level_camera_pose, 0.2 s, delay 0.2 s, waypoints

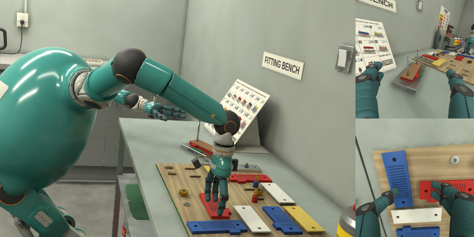R 164 517 1153, 0 100 0, -20 0 98, 66, tips 0 -42 146, 12 41 146, -12 41 147. L 32 454 1878, 84 9 -54, -54 0 -84, 126, tips 0 75 145, 12 -74 147, -12 -74 147. Base. Camera 583, 3 24 97, 99 -11 0
R541629538500600500480500598066t500500500i500500500m500500500 L508614720584509446446500416126t500500500i500500500m500500500 B500500500

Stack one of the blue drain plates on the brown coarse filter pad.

R541631531500600500476500597066i500501500m500501500 L508614720584509447446500416126 B499500500
